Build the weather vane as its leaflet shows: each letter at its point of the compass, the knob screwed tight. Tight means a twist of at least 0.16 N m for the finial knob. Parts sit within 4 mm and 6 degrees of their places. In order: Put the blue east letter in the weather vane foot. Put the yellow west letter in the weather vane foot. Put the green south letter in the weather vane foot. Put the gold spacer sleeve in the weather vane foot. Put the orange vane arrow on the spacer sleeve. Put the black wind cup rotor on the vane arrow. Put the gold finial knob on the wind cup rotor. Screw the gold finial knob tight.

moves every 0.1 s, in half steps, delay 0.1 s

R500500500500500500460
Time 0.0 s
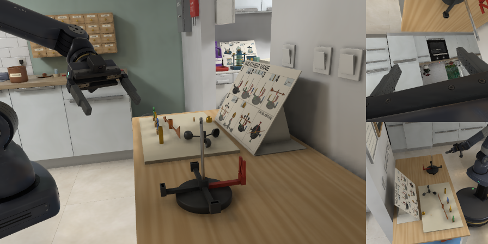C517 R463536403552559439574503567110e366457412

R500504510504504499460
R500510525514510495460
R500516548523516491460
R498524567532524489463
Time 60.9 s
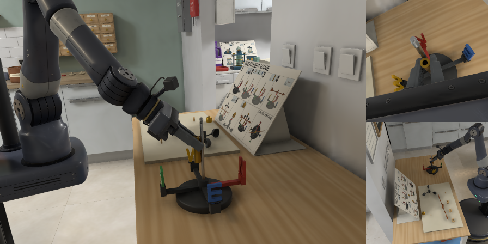C517 R509566407575566500500500400014e420465443

R500544500
R500528500500500500500
R500512500
R500502500500500500516
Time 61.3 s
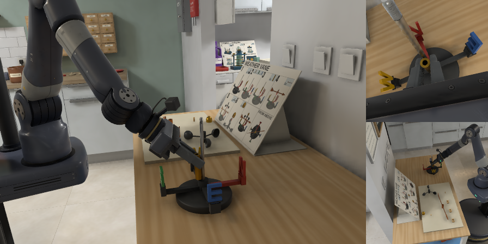C517 R509576407575566500500500400014e425469439

hold
hold
hold
hold
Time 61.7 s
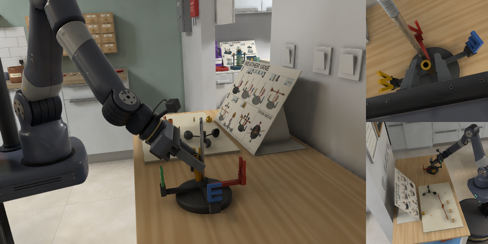C517 R509577407575566500500500400030e426469439

hold
hold
hold
hold
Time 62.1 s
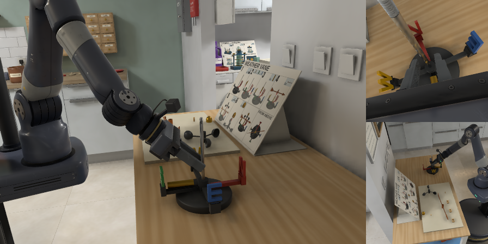C517 R509576407575566500500500400030e426469439

hold
hold
hold
hold
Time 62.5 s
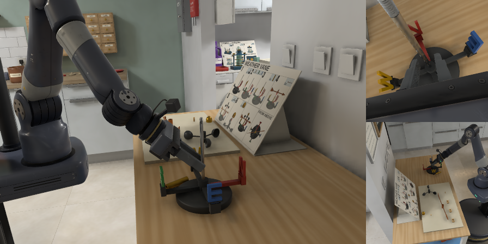C517 R509576407575566500500500400030e425469439

hold
hold
R482480501
R458460504500500502503
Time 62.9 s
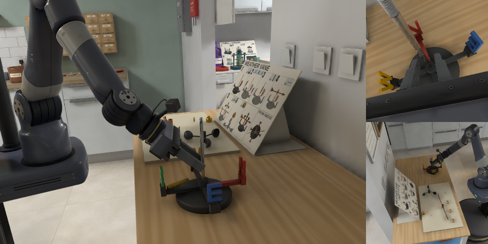C517 R509576407575566500500500400030e425469439

R429454515500496506500
R405464530498492510495
R394488549499488516500
R393516563499484522500
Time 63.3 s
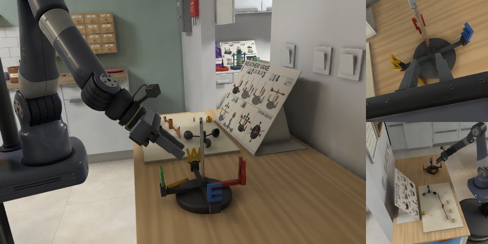C517 R495568411572569502503500400033e412462446

R397534567495480530500
R403542567492474538500
R428546551490470543500
R454548536490468545500
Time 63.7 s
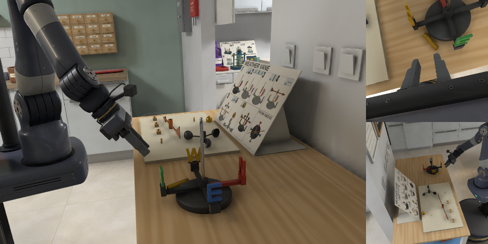C517 R472573425555583508518498402028e402458455

R483546517488470543500
R508546502486468545500
R545540482484470541500
R573534469484474535500
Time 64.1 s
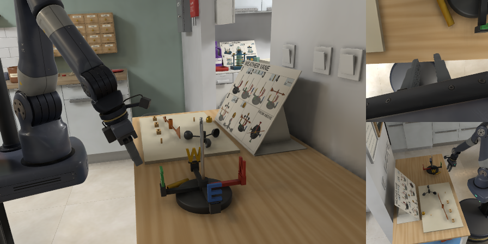C517 R467583429523597510541499409028e410460453

R575526466487482525500
R565518469491486516500
R543510480492492510500
R524504489496496504500
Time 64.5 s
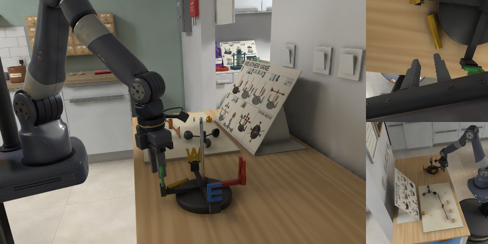C517 R482589422502600502555501417028e429468447

R510500496498498500500
hold
hold
hold
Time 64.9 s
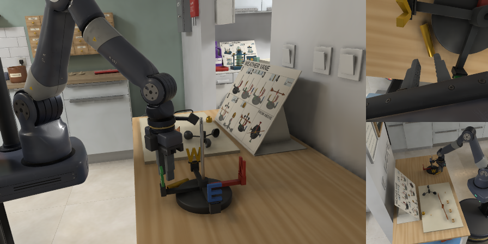C517 R486590420500600500557500418028e433470447

R504514494
R508528490
R506528492
R502518496
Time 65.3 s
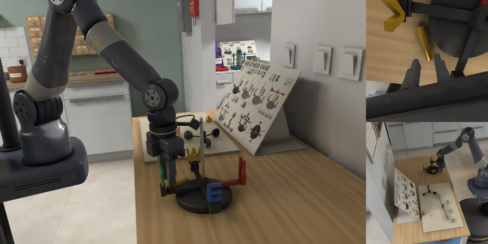C517 R487594419500600500557500418028e435472445

hold
R500502500
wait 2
R500502500
R500506500
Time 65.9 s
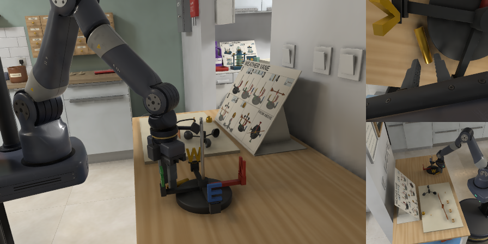C517 R487596419500600500557500418028e436473444

R498508500
R498510500
R498512500
R500510500
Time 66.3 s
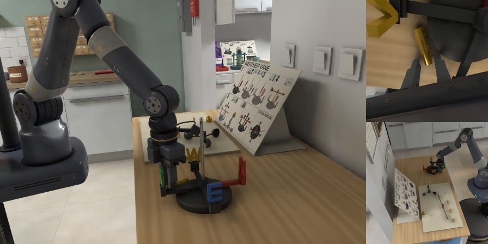C517 R487598419500600500557500418028e437474444

hold
hold
R500502502500500500472
hold
R500502500
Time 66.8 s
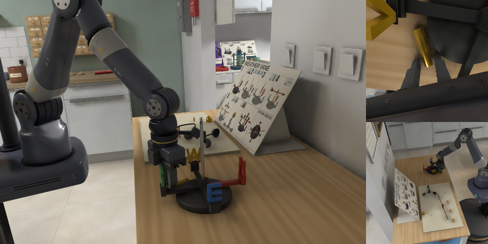C517 R487599419500600500557500418027e438475443

R500500500500500500500
hold
hold
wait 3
R489488519500494500500
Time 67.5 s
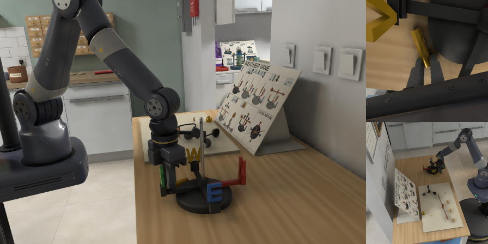C517 R487599419499600500557501418014e438475443

R478478539500488500500
R471482559500480500500
R467494572500474500500
R469502570500474500500
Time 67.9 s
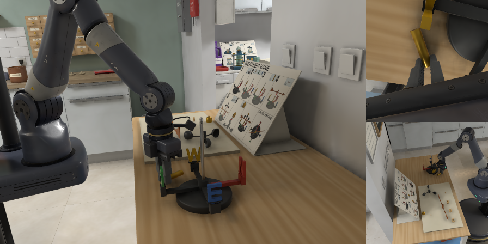C517 R483596427499600500564500423014e434471448

R475504557500478500500
R484512535502486500500
R493516514502494500500
R498512504
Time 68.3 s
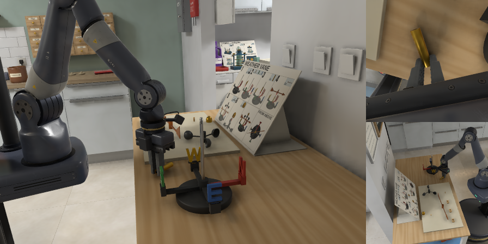C517 R478597439499600500575500434014e432468454

R498504500500500500516
hold
hold
hold
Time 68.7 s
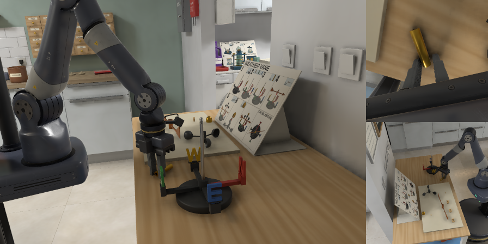C517 R478598439500600500576500435029e433469454

hold
hold
R500496504494500506500
R502490508488500511500
R506488510481500515500
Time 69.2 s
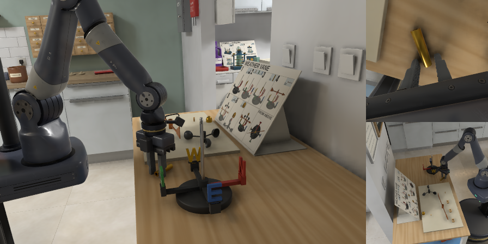C517 R478598440497600497576501435030e434469454

R509492512477500519500
R511494514473500523500
R509496512473500523500
R509496512473500521500
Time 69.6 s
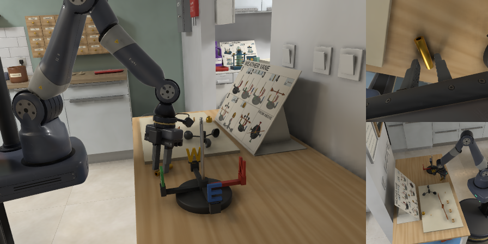C517 R480596442482596479576500435030e439471460

R509496512473498521500
R509498514473498521500
R509500512475500521500
R508500510479500519500
